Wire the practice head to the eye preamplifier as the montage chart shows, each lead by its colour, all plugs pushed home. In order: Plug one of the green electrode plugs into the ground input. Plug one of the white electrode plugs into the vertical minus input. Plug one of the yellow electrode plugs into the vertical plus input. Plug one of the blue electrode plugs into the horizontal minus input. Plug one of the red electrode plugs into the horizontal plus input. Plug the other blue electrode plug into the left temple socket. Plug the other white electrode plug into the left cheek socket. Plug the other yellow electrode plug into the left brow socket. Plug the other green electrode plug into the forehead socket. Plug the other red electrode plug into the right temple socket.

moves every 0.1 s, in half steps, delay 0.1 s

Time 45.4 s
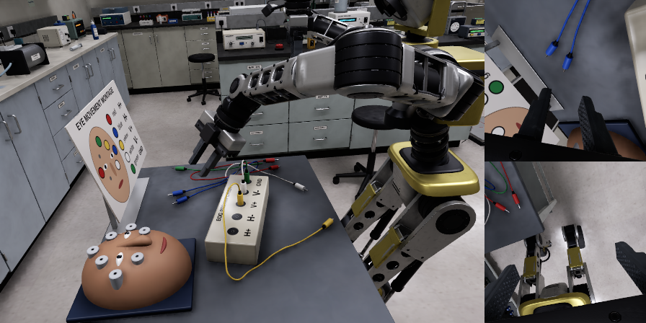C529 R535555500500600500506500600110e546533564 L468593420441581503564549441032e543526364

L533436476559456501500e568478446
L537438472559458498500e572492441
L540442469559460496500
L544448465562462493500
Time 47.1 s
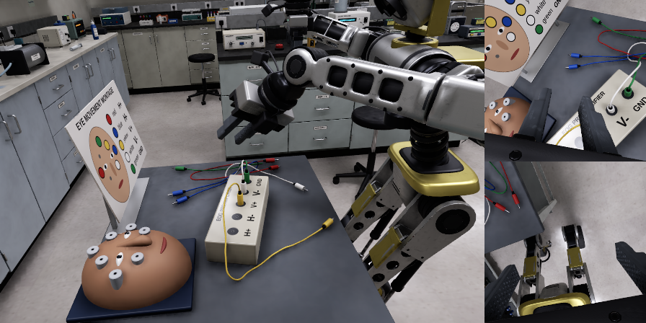C529 R535555501500600500506500600110e546533564 L488569402436569535576550541032e578539338

L498500476500494500500
L498500473500492500500e514504497
L498500468500492500500e517504497
L498498465500492500500e517508494
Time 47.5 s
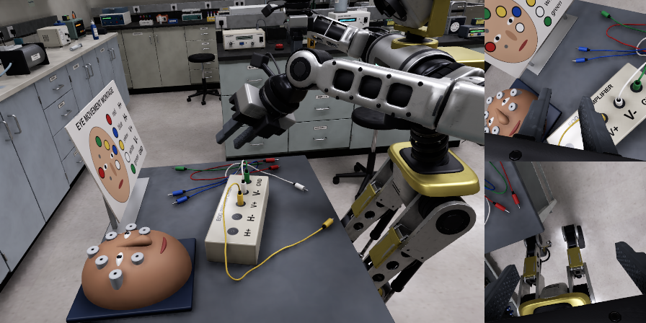C529 R535555501500600500506500600110e546533564 L488569398435569532574550544032e580541337

L499500463501490501500e517512494
L500502462503490500500e518514495
L500504462503490500500e515520495
L499504463503490500500e514520497
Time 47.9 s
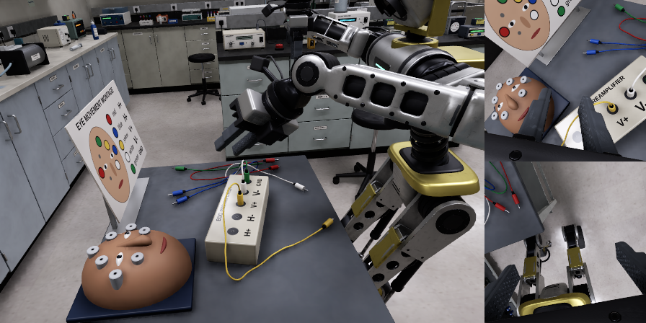C529 R535555501500600500506500600110e546533564 L487569388432568528570550551032e585544336

L499508466504490498500e513522495
L499510469504492498500e510530498
L499512472504494498500
L498512479507494498500
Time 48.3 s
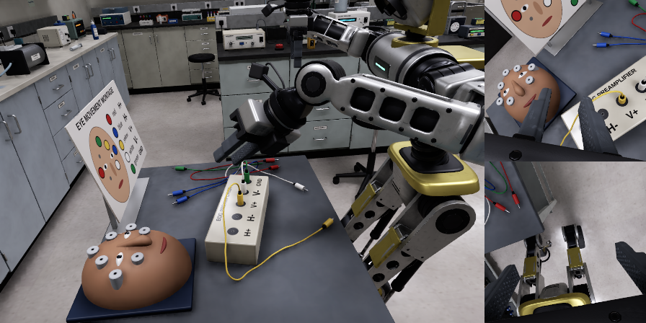C529 R535555501500600500506500600110e546533564 L487571382431568526568547556032e587551335

L495514487507496498500
L494516494507498498500
L492516500507500498500
L490516510506502497500
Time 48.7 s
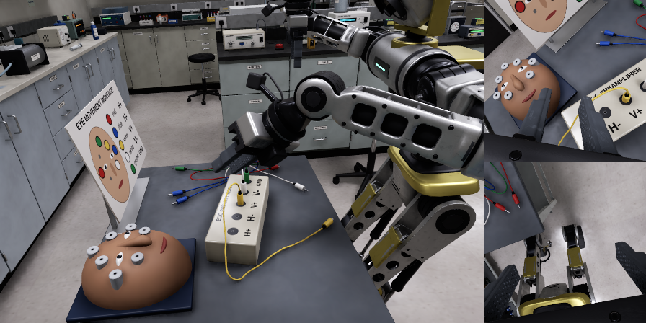C529 R535555501500600500506500600110e546533564 L486575380431567529567543560032e588552335

L488516519506504497500
L487514526506506497500
L485510533504510498500
L483506541501512499500
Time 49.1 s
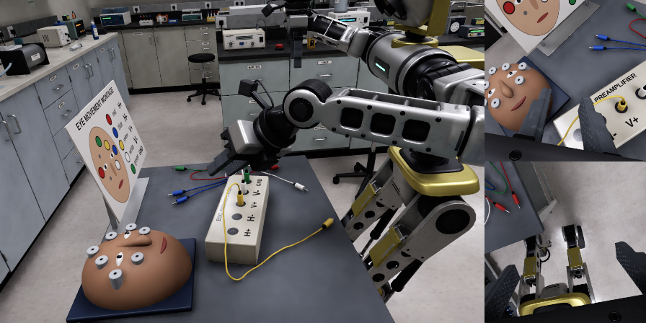C529 R535555500500600500506500600110e546533564 L483578385434567534571539558032e584543336

L481504546499512499500
L482500551497514500500
L483496553496516502500
L483494556494516500500
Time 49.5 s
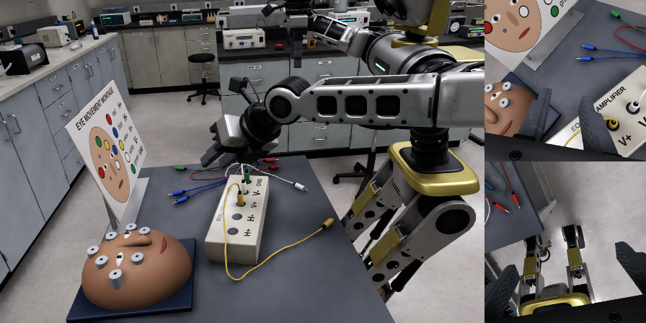C529 R535555501500600500506500600110e546533564 L479578396438568539577540550032e576530341

L485490557492516500500
L486488556489516503500
L489486550486514503500
L489484547486514503500
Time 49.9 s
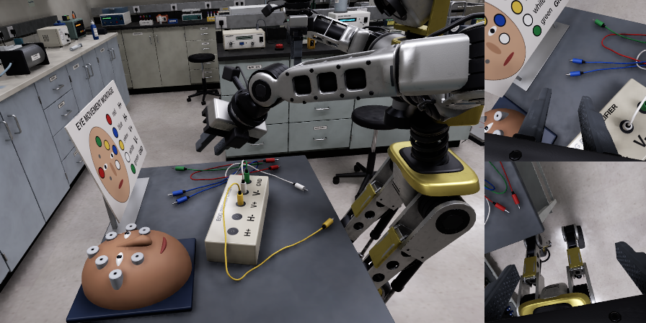C529 R535555501500600500506500600110e546533564 L476576407442570541581544539032e569523346

L490482546483514503500
L493482540482512505500
L492480534482512505500
L492480529482510505500
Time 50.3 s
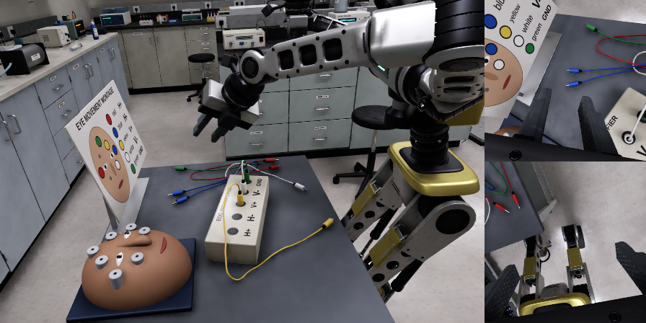C529 R535555501500600500506500600110e546533564 L474571417444574536583551523032e562514355

L494482524480508506500
L492480520480506506500
L493480516482506505500
L495482511482504505500
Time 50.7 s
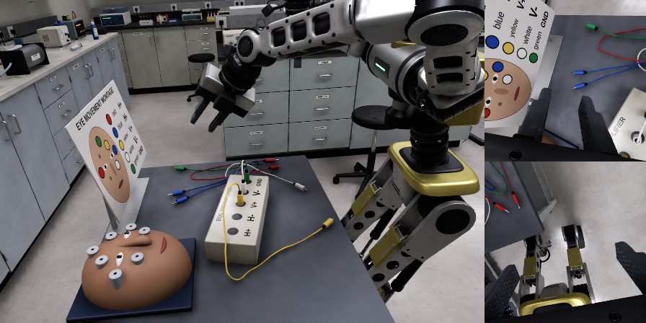C529 R535555501500600500506500600110e546533564 L472567421443577529582557511032e559508363

L494482506483504506500
L496484504485502505500
L497484503487502505500
L496486502489500503500
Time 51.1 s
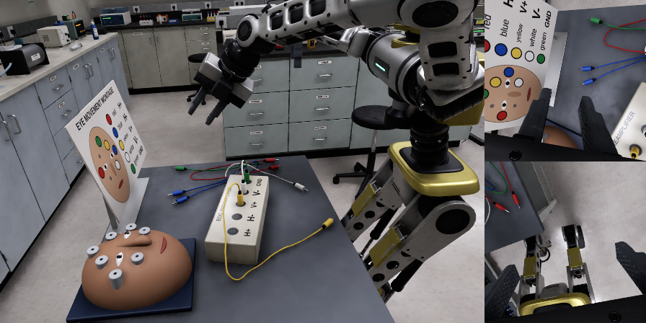C529 R535555501500600500506500600110e546533564 L472564422440578521580561502032e559503367

L496490499492500503500
L497492500492500503500e502492510
L499494499
L499494501496500502500
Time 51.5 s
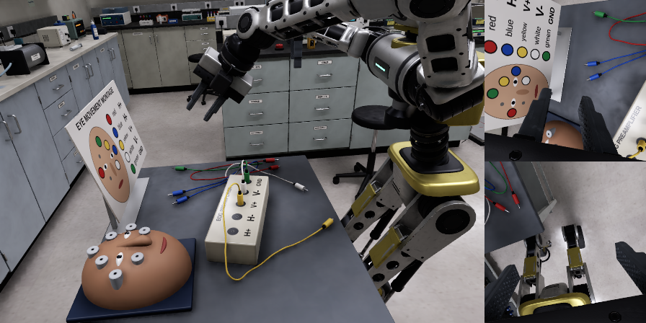C529 R535555501500600500506500600110e546533564 L471562422439578516578562499032e559501370

hold
L500500500
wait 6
L500500497
L500496492
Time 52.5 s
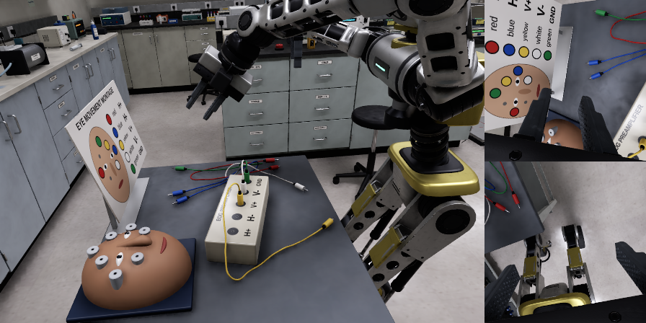C529 R535555501500600500506500600110e546533564 L471562422439577515578562498032e559501370

L500492483501498501500
L499488475503496503500
L502486466503496503500e521498484
L503482456503494503500e528496482
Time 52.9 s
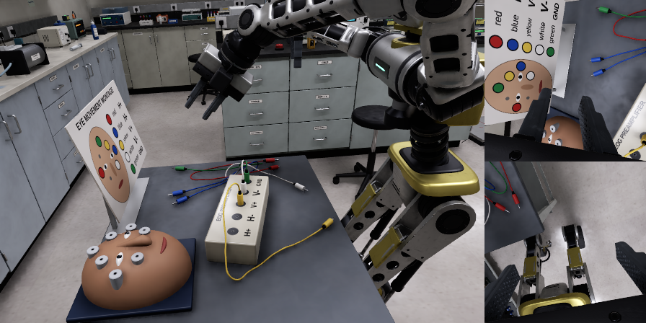C529 R535555501500600500506500600110e546533564 L471560418437576515577563500032e562501367

L504480449504492504500e530500477
L506478442506492503500e536504471
L508478436507492504500e542508468
L512478432509490505500e546512463
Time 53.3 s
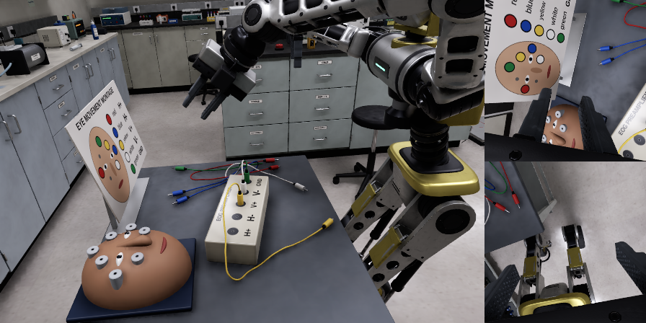C529 R535555501500600500506500600110e546533564 L472556408435575515576565506032e568502363

L517480430511490505500e548516461
L519482430513492504500e550522462
L521486432514492505500e551528460
L522492436517494505500e550536459
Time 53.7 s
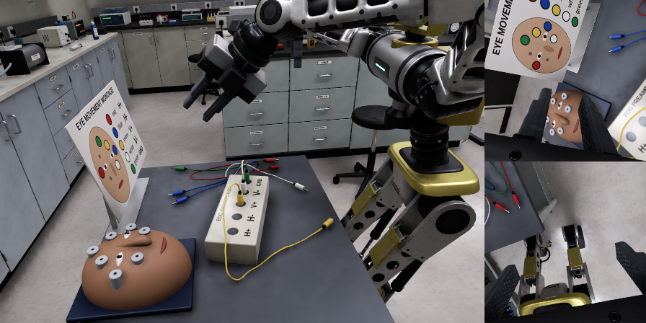C529 R535555501500600500506500600110e546533564 L475551393431571517573567516032e578505354

L525498444520496505500e548542458
L526504453521498506500e547550459
L525508465523500508500e541558462
L521514478526504508500e533566465
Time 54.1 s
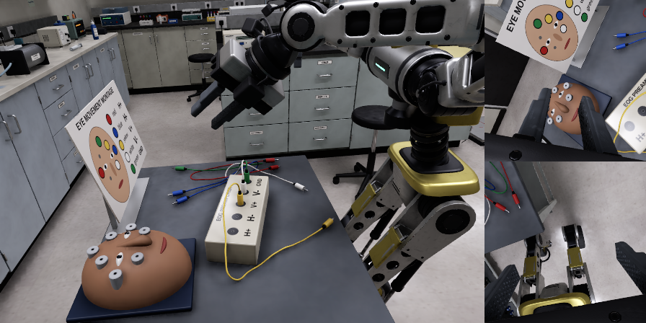C529 R535555500500600500506500600110e546533564 L480550381427564524569567528032e589515345

L514516488529506508500e523572467
L503516489536502506500e512580470
L490516488541498503500e499588475
L479518494544498503500e485592481
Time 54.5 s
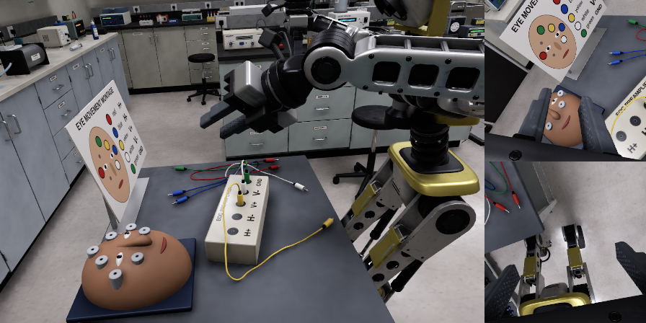C529 R535555501500600500506500600110e546533564 L483554377424551541565561544032e594536336

L471520508545500502500e473592485
L464518529545506502500
L459516555542512502500e444578504
L455518573535514498500e434570512
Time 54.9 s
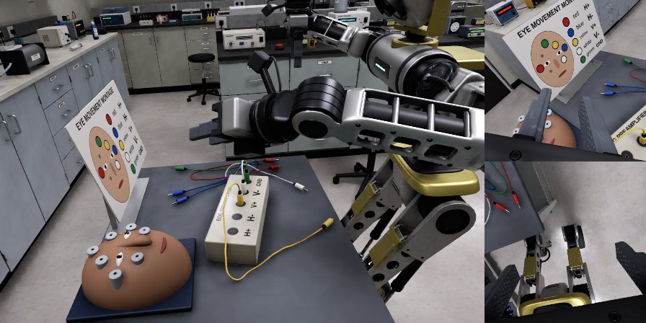C529 R535555500500600500506500600110e546532564 L476558381425533558566544560032e585555335

L453524588523518497500e420560523
L452534606510524495500e405550534
L454542621497528494500e399532542
L460536630486528498500e400516551
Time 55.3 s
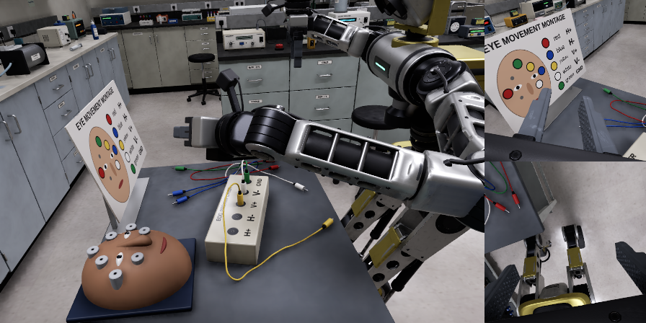C529 R535555500500600500506500600110e546533564 L466564401437527573577534554032e566565342

L467528637479528499500e401498558
L475524639473530499500e404482563
L484516636468528502500e410468569
L489510628463526507500e420454573
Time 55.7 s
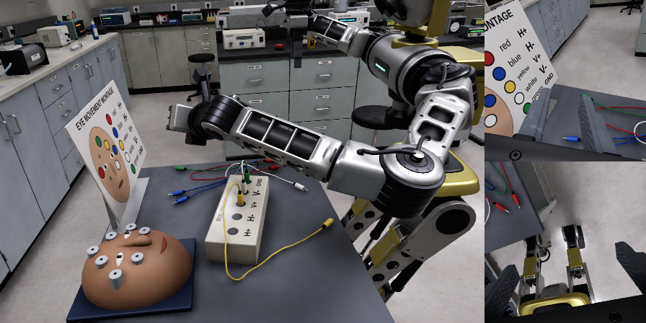C529 R535555501500600500506500600110e546533564 L460570431454540579587540530032e545562356

L495506616459524511500e430442577
Re500500500 L494504602455522513500e440436578
L494498588454518517500e451430578
L493494571452514518500e464430576
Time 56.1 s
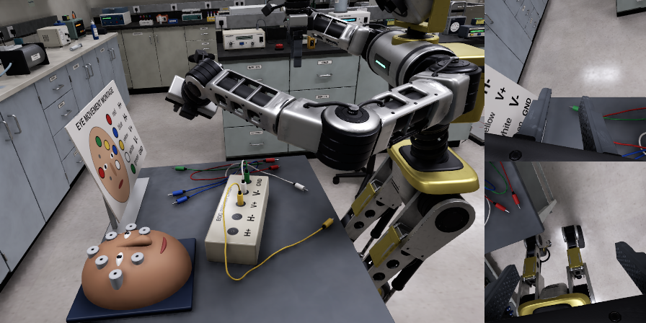C529 R535556501500600500506500600110e546533564 L458572455464561571585552499032e531549373

L494486552450514521500e475424573
L502500521441516521500e486426561
L512514478428520520500e498432545
L517518442421522516500e506442528
